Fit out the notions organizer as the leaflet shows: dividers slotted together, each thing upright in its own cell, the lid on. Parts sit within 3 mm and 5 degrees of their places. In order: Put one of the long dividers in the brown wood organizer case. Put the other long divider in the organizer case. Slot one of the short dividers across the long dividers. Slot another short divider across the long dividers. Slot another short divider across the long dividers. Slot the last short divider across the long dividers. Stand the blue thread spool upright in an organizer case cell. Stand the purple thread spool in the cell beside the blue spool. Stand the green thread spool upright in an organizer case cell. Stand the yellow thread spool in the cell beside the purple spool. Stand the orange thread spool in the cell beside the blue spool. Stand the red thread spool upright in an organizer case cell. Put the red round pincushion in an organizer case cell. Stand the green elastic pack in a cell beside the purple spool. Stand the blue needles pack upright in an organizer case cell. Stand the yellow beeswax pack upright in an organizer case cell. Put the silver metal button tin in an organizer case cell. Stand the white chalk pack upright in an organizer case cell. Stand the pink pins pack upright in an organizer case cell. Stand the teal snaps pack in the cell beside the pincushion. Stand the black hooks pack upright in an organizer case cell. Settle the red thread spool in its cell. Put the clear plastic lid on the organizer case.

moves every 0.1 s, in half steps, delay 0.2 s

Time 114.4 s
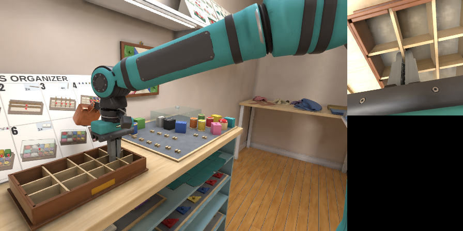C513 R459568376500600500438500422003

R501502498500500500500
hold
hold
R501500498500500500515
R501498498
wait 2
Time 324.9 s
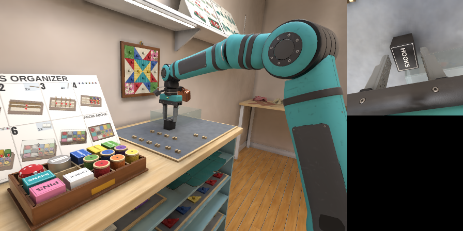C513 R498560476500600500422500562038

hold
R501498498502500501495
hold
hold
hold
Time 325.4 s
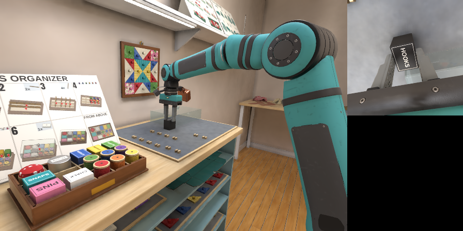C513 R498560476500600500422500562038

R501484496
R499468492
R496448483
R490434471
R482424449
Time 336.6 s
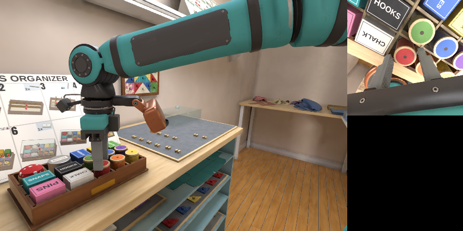C513 R458558354500600500488500599044

hold
R501498498502502501490
hold
hold
R503498500500500500500
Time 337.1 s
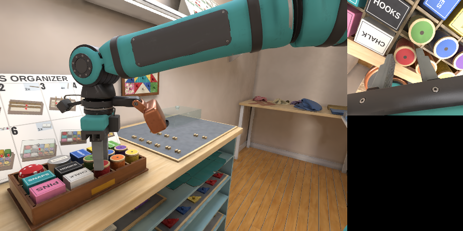C513 R458558354500600500489500599038

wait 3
R501496498
R501494498
hold
R501494498
hold
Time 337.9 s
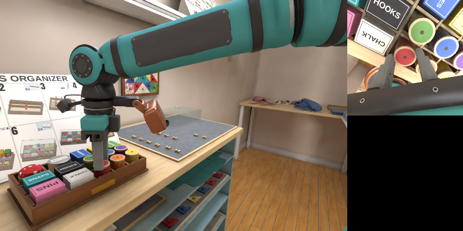C513 R458558354500600500488500599038

R500496497
R500498497
hold
R501500498
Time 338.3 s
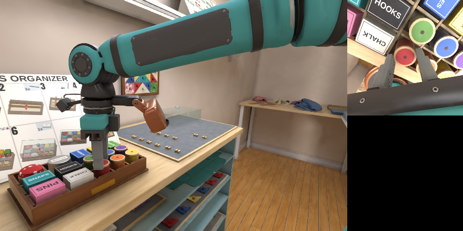C513 R458558354500600500488500599038

R501502498
hold
hold
R503498500
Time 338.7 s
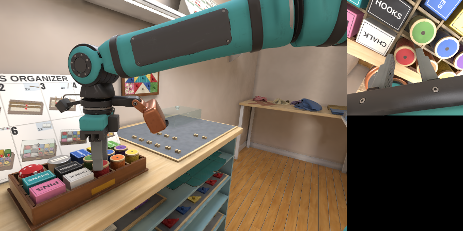C513 R457558354500600500488500599038

hold
hold
R503498500500500500514
R501496498500500500506
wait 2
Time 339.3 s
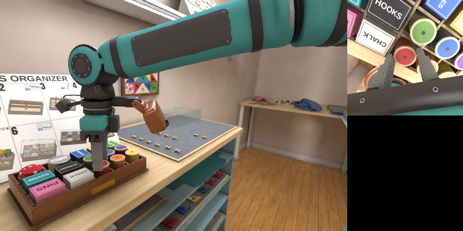C513 R458558354500600500488500599050

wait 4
R503484500
R503470503
R505450509500498500500
R509438523500496500500
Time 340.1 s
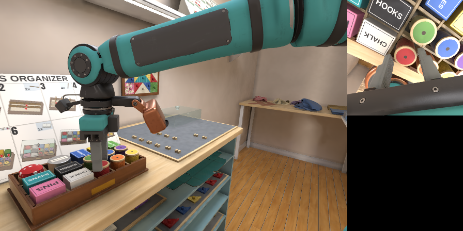C513 R458558354500600500488500599044

R518444557500492500500
R528458588500488500500
R535474615500486500500
R539486626500484500500
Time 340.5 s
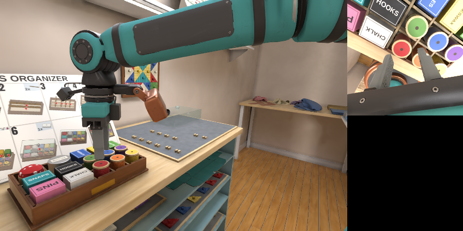C513 R459550358500600500486500599044

R539490631500484500500
R541492632503482500500
R540492634503482500500
R541492632503482500500
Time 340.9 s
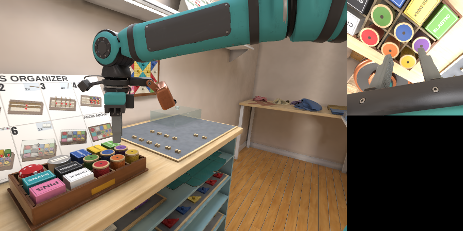C513 R464547376500600499478501598044

R541492632503482500500
R540492634502482501500
R540492634502482501500
R540492634501484498500
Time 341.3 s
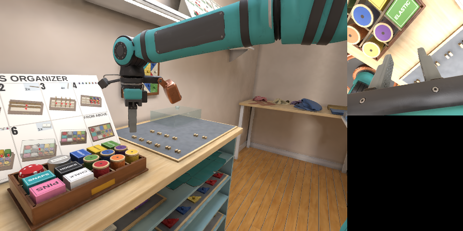C513 R470546396500600500469500595044

R540490634501484498500
R540492634501484498500
R540492634503482500500
R541492632503482500500
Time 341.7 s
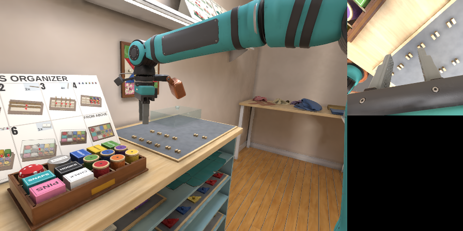C513 R476545416500600499461501592044

R539492631503482500500
R539492631503482500500
R538492630500482500500
R538492630502482501500
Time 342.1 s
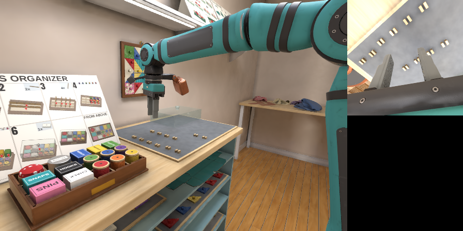C513 R482545436500600500452500588044

R538492630500482500500
R539492631503482500500
R539494631501484498500
R539494631503484500500
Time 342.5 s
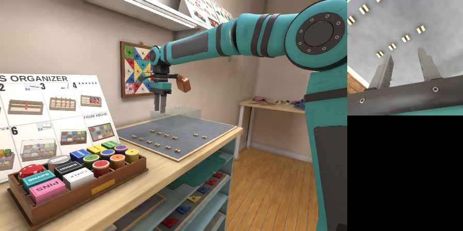C513 R489544458500600499443500582044

R542494631502484501500
R542494631502482501500
R542494631500482500500
R542494631501482498500
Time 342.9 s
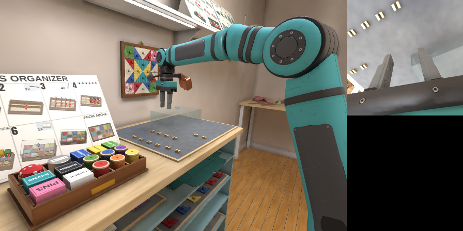C513 R494543476500600500437500578044

R541494630501482498500
R541492630503482500500
R541492630502484501500
R539494628502484501500
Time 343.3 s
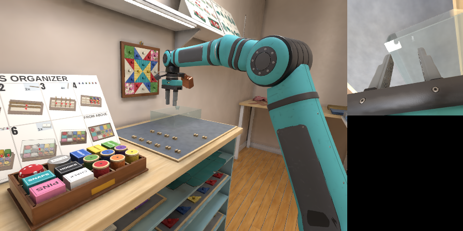C513 R500543496500600500430500571044

R537500616500484500500
R531506598500486500500
R522518568
R514526540
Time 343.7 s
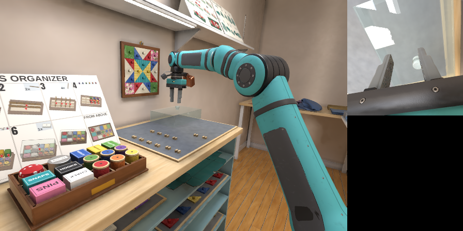C513 R506542516500600500423500564044

R507522516
hold
R503502500
hold
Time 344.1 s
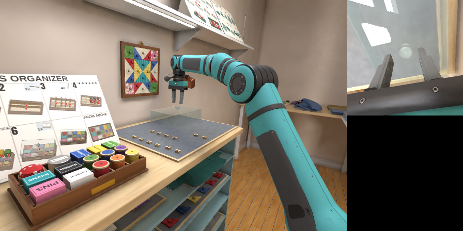C513 R508546522500600500422500562044

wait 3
R501496496
hold
hold
R501504496
R501512496
R500526497
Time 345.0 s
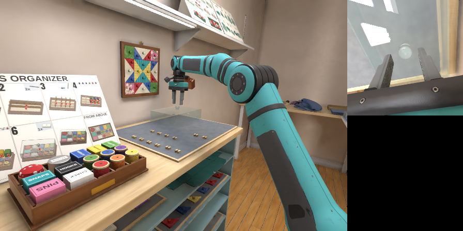C513 R508546522500600500422500562044

R501534498503498500500
R501536498
R501530498
R501520498500500500500
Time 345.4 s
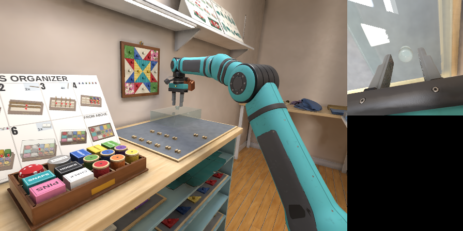C513 R508551522500600500422500562044

R501510498
hold
hold
hold
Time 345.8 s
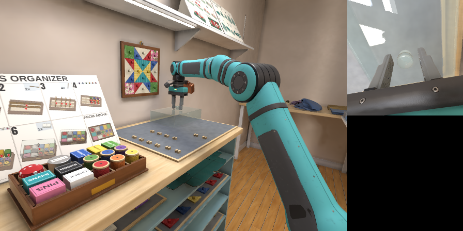C513 R508554522500600500422500562044

R503496497500500500460
R501496498500500500460
R501496498500500500460
hold
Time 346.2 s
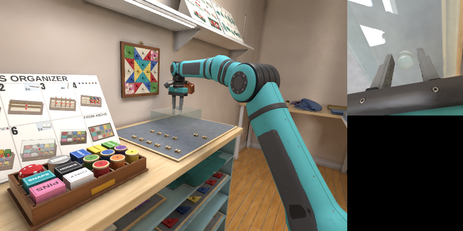C513 R508554522500600500422500562025

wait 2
R503486497
R501474496
R501454496
R502438491
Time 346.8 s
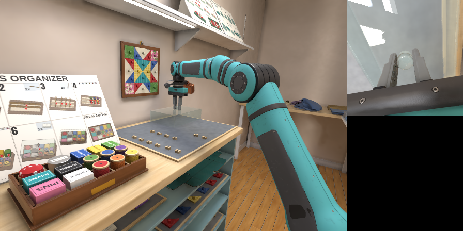C513 R508553522500600500422500562025

R500428474
R498428452
R495440421
R493454393
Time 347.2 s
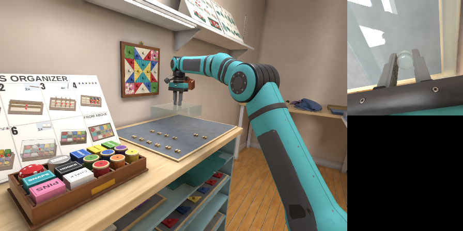C513 R508545519500600500422500562025

R492470374
R490476365
R490480362
R490480362
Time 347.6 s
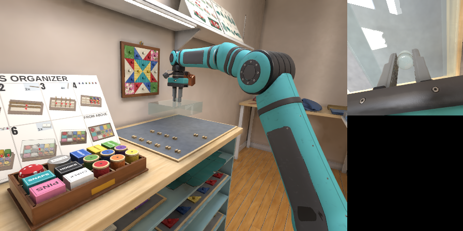C513 R506540503500600500422500562025

R490480362
R493480361
R491480360
R490478362
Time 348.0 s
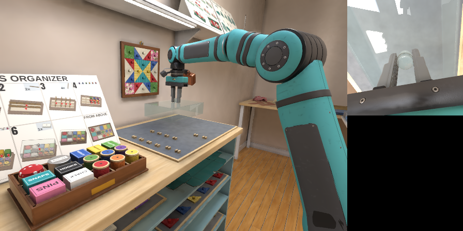C513 R504538483500600500422500562025

R488478363
R488478363
R490480362
R490480362
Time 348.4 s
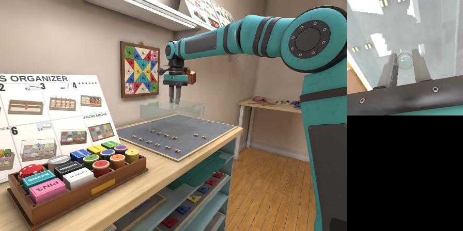C513 R502535460500600500422500562025

R484482362
R474484365
R459488370
R443490375
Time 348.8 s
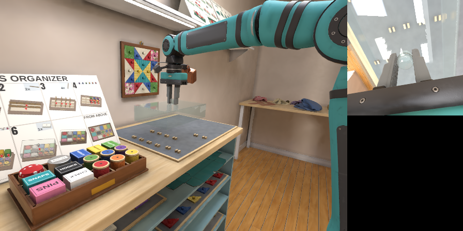C513 R500533442500600501422500562025

R433492380
R428494383
R425494384
R425494384
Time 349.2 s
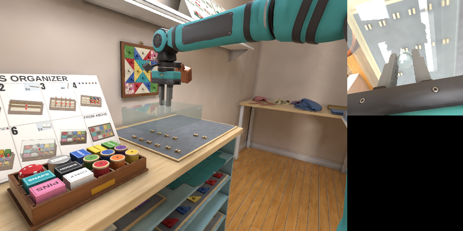C513 R490533424501600501422500562025

R422494384
R422494384
R421494385
R421494385
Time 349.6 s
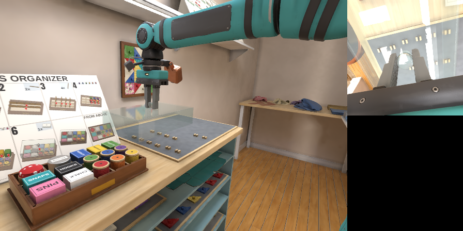C513 R479533407501600501422500562025

R421494385
R421494385
R421494385
R422492387
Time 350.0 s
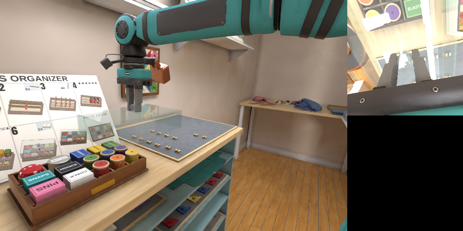C513 R466532389501600501422500562025

R422492387
R424492388
R429494392
R435502402
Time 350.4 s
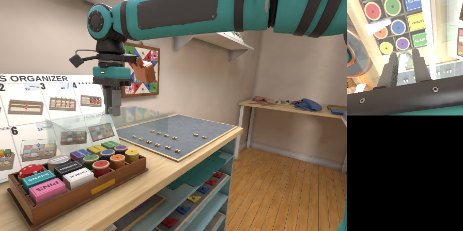C513 R454532372501600501422500562025

R448516421
R462530445
R478536467
R490534484
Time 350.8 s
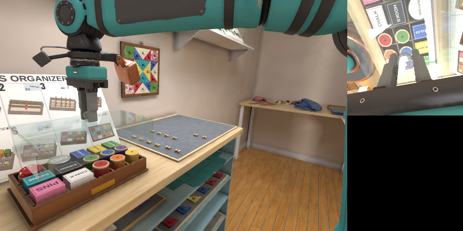C513 R446534361501600501422500562025

R498522493
hold
hold
hold
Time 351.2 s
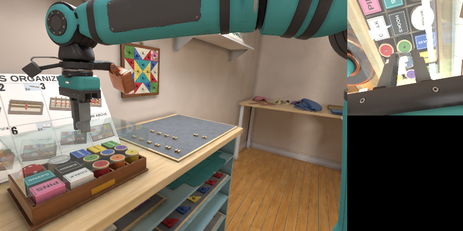C513 R445539359500600500422500562025

R503496500
hold
hold
hold
R503496500
R503496503
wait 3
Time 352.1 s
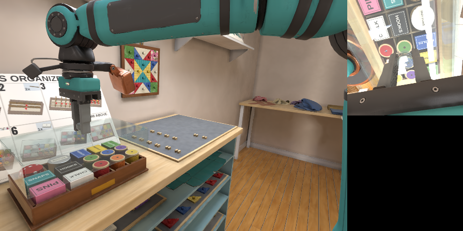C513 R445539360500600500422500562025

hold
R501502498
R501510498
R501516498
R501520498
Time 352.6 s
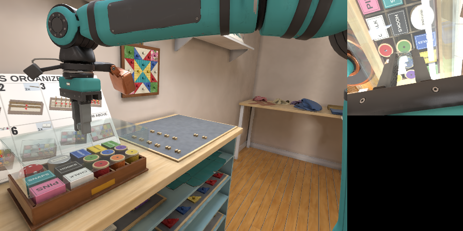C513 R445540360500600500422500562025

R501518498
R501514498
R501510498
R501506498
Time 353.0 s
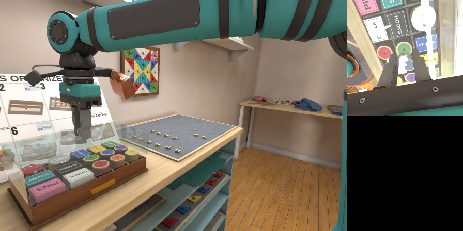C513 R445543360500600500422500562025

hold
hold
hold
hold
